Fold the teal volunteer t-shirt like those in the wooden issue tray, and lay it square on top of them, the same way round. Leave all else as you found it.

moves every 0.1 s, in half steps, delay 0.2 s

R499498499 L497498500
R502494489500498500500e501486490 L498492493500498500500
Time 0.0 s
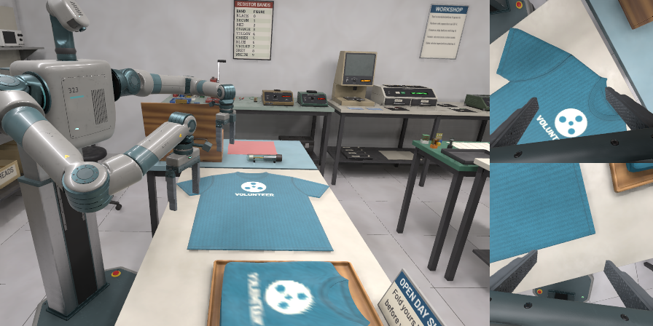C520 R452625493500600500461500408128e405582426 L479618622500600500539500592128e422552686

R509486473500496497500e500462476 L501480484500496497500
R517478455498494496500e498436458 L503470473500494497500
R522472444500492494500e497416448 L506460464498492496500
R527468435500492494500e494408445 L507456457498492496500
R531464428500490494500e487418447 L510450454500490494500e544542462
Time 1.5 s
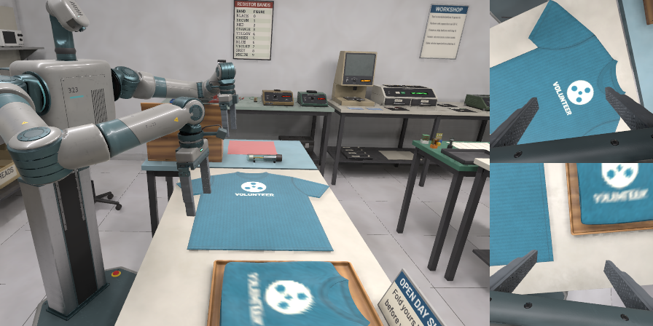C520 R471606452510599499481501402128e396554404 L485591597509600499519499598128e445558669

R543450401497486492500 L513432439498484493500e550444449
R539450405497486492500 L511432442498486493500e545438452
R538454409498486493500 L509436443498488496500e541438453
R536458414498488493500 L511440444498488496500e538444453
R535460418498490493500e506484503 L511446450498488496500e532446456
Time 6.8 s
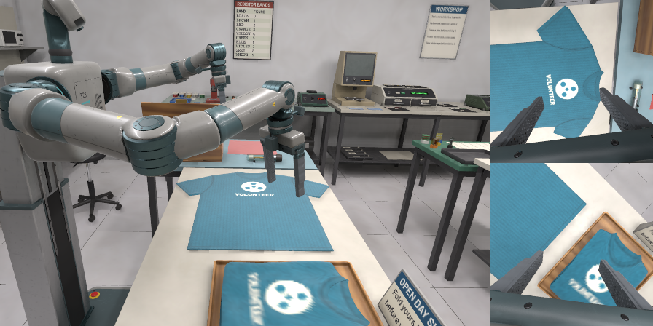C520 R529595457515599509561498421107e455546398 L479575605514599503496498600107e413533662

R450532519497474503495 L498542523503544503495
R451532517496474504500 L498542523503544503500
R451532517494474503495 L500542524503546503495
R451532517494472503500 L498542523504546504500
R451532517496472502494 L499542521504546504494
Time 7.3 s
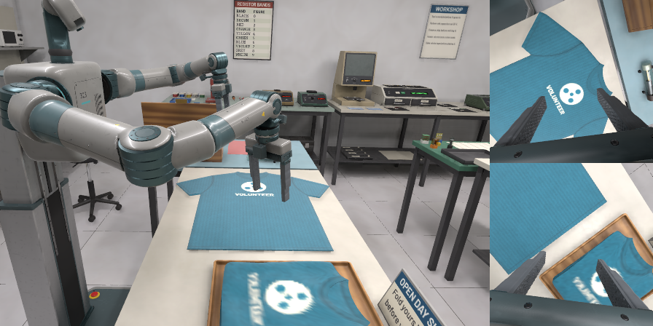C520 R520602460512599508574497433092e453550395 L479583610513599501525496597092e409537664

R448534518497474503500 L498542523503546503500
R448534518497474503495e496514496 L500542524503546503495e487510505
R450532519496474504500 L500542524503544503500
R451532517496474504495 L500542524503544503495
R451532517496474504500 L501542523502544504500
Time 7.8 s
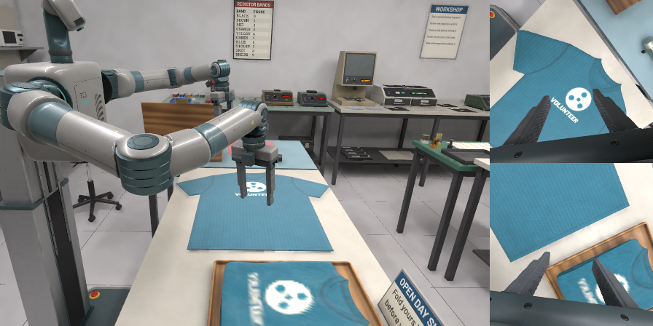C520 R511609464509599507585496448081e452553394 L479593615510600499556495583081e406540666

R450534516496474504495 L500542524502546504495
R450534516496474502500 L498542523503546503500
R451532517496474502495 L498542523503546503495
R451532517497474503500 L498542523503546503500
R451532517496472504494 L498542523504546504494
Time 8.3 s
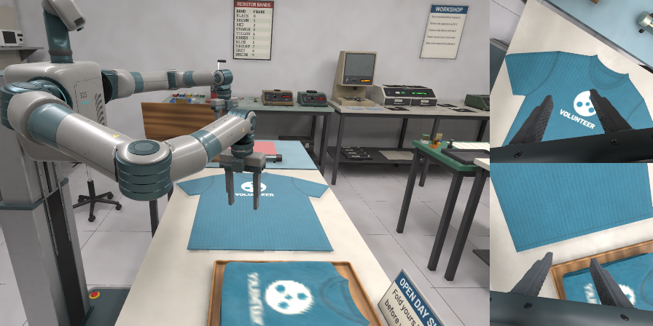C520 R501616468505600505594497465066e451556394 L480602620506600498580496560066e404543667

R451534517496474504500 L501542523503544503500
R451532517494474503495 L501542523503544503495
R450532516496474502500 L500542524503546503500
R450534516497472503495 L500540524503546503495
R450534516497472503500 L498542523503546503500
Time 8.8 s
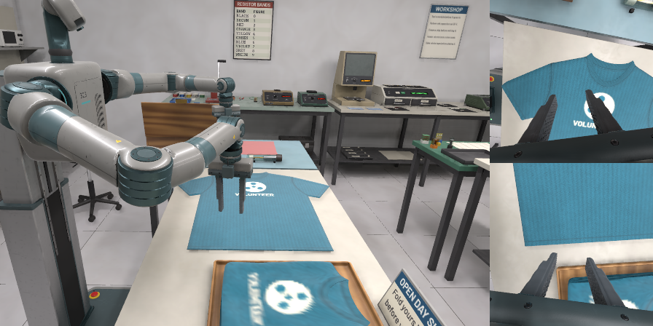C520 R491623472502600502599498484055e451560395 L480611625503600498595498531055e403546667

R455530516497476503500 L499538521503542503500
R468522511497482503500 L499528516503530503500
R482512505
hold
hold
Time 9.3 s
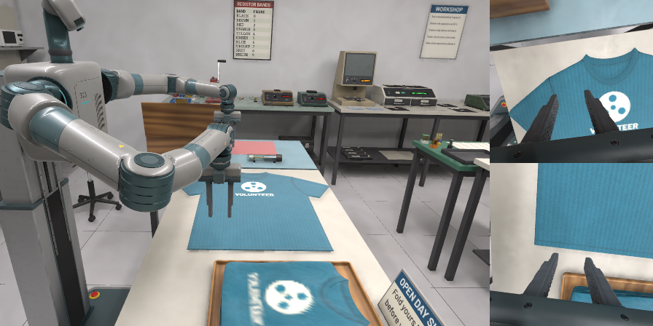C520 R483629476500600500600500501050e451564396 L480619630500600500600500503050e403548667

L497496497
hold
hold
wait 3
R499498499 Le507486498
Le506472500
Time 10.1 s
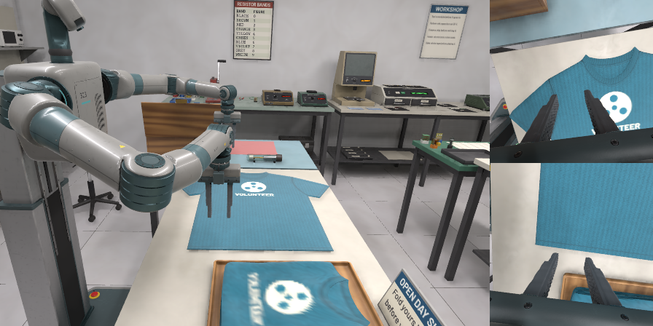C520 R482630476500600500600500502050e451564396 L480620630500600500600500502050e403549667

Le510462498
Le511464497
Le510460498
Re502500504 Le510460495
Re502500504 Le511458494
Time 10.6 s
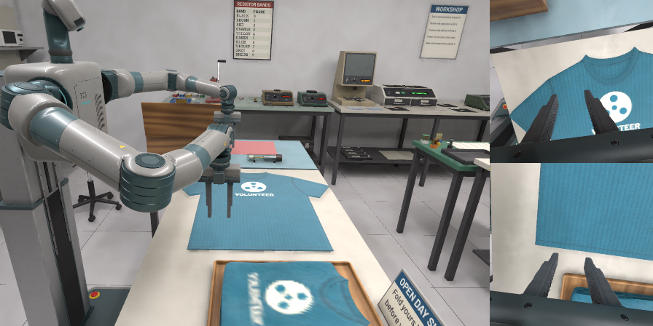C520 R482630476500600500600500502050e451564396 L480620630500600500600500502050e404542667

Le512456492
Le512460492
Le514460491
Le515458490
Le512454490
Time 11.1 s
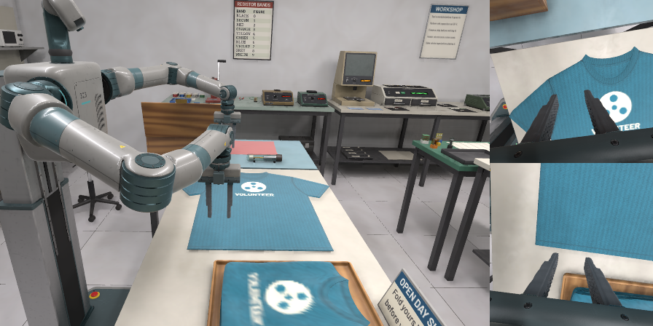C520 R482630476500600500600500502050e451564396 L480620630500600500600500502050e405533666

Le515452487
Le518450484
Le519450482
Le520452481
hold
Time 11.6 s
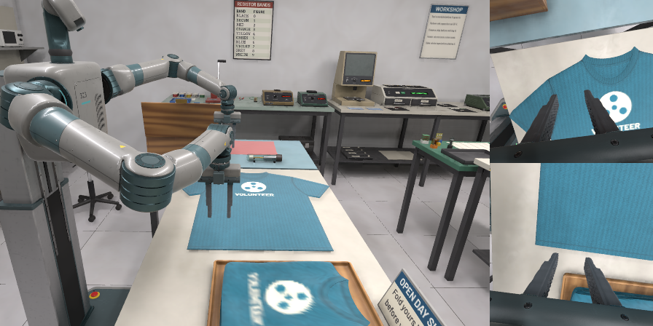C520 R482630476500600500600500502050e451564396 L480620630500600500600500502050e407523664

hold
hold
hold
R499516499 L497522506e507526501
R500534500 L498548511e505552507
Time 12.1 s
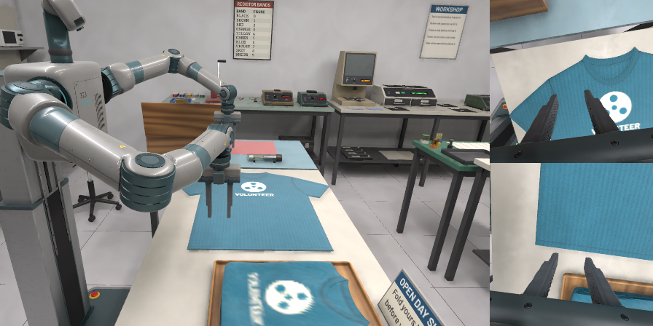C520 R482630476500600500600500502050e451564396 L480620630500600500600500502050e408519663

R500548500 L496570516e502568510
R501552501 L498576517e505570507
R500554500 L496576519e503570506
R500556500 L496576519e502564504
R500554500 L496574519e506550500
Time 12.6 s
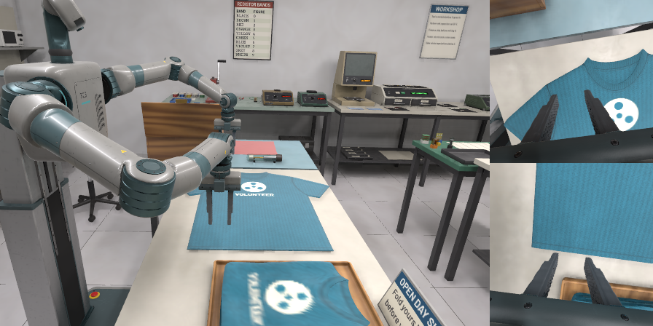C520 R483638476500600500600500502050e450568397 L480631633499600500600501502050e408528664

R500552500 L496572516e513538495
R499536501 L498550511
L497526506
R499506499
hold
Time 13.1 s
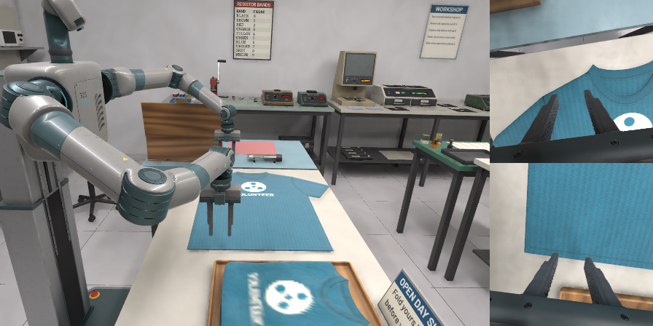C520 R483648477500600500600500502050e449573398 L480645636500600500600501502050e409538664

L497498497
hold
R499498499 L499498499
R497498503 L497498503 B500498500
R496498507 L496496507 B501496500
R495498512 L493496510 B501494500
